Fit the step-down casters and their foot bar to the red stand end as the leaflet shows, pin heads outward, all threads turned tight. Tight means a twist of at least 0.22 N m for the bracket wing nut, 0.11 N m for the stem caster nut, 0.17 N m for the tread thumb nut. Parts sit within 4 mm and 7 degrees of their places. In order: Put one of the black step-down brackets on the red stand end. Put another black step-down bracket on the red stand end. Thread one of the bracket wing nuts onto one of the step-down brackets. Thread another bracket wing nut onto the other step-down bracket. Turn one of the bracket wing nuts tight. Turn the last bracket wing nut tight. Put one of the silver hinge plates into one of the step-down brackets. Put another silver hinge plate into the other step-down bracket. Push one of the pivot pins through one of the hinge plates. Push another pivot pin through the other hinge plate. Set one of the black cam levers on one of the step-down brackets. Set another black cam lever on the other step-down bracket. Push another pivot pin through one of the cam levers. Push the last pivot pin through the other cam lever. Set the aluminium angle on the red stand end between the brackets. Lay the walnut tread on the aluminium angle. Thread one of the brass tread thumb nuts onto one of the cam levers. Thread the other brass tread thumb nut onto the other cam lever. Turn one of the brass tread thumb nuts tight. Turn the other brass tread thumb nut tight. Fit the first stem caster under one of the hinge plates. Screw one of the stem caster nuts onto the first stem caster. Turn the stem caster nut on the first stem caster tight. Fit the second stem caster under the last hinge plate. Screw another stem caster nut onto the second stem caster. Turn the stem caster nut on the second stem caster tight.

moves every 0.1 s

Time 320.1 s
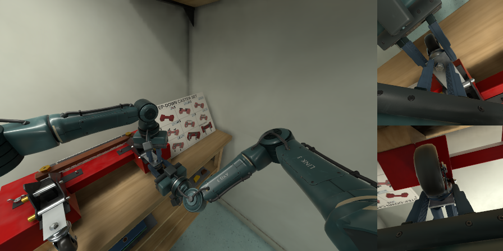C531 R467600343427501568432500427043e568561326 L469594342501600500400501490024e414536289 E485531

L501500499500438500500
L500499500500437500500e501495500
L500500500500437500500
L500500500500437500500e502493500
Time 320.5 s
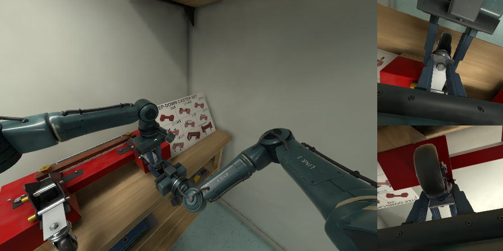C531 R467600343427501568432500427043e568561326 L469594342501600501445501416024e415534289 E485531

L500500500500437500500
L500499500500437500500
L500500500500437500500e502494500
L500500499500437499500
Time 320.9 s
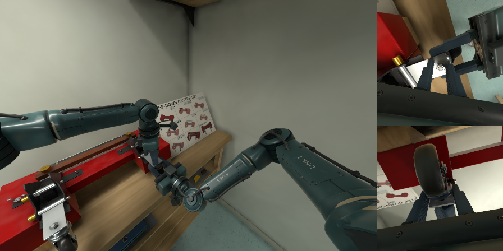C531 R467600343427501568432500427043e568561326 L469594342501600501531501405024e415532289 E485531

L500500500500437499500e501492499
L500500500499437500500
L500499500499437500500
L501500499500437500500e502493499
